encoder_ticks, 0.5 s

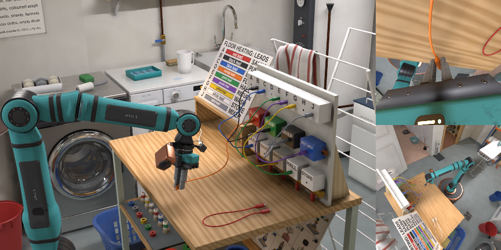R joints 27 -7 112 -10 87 137, 464 -251 67, -25 -8 -97, 30 -96 0, 13. Camera -379 -1627 932, 50 78 -37, 83 -56 -4
2355,1965,3317,1929,3032,3612,13

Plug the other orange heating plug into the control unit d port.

2352,1967,3300,1925,3045,3584,0
